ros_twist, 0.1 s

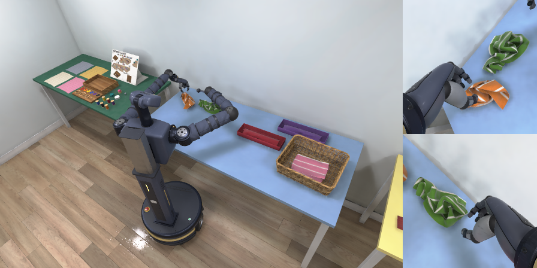R 618 -280 147, 9 -1 -100, 99 -14 9, 18, tips 15 23 124, 15 71 126, 7 43 74, -10 40 66, -21 39 60. L 731 20 153, -6 -6 -100, -73 68 0, 18, tips 15 -24 124, 15 -70 125, 6 -43 74, -10 -40 66, -22 -40 59. Base. Camera -935 -752 1336, 67 27 -69, 28 -95 -10

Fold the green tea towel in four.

right_twist: {linear: {x: -0.035, y: -0.055, z: 0.000}, angular: {x: 0.00, y: 0.00, z: 0.00}}
right_gripper: {position: 0.019}
right_thumb: {thumb_x: 0.000, thumb_y: 0.000, thumb_z: 0.000}
right_index: {index_x: 0.000, index_y: 0.000, index_z: 0.000}
right_middle: {middle_x: 0.000, middle_y: 0.000, middle_z: 0.000}
right_ring: {ring_x: 0.000, ring_y: 0.000, ring_z: 0.000}
right_little: {little_x: 0.000, little_y: 0.000, little_z: 0.000}
left_twist: {linear: {x: -0.006, y: -0.058, z: 0.003}, angular: {x: 0.01, y: 0.00, z: -0.04}}
left_gripper: {position: 0.019}
left_thumb: {thumb_x: 0.000, thumb_y: 0.000, thumb_z: 0.000}
left_index: {index_x: 0.000, index_y: 0.000, index_z: 0.000}
left_middle: {middle_x: 0.000, middle_y: 0.000, middle_z: 0.000}
left_ring: {ring_x: 0.000, ring_y: 0.000, ring_z: 0.000}
left_little: {little_x: 0.000, little_y: 0.000, little_z: 0.000}
cmd_vel: {linear: {x: 0.008, y: 0.000}, angular: {z: 0.07}}
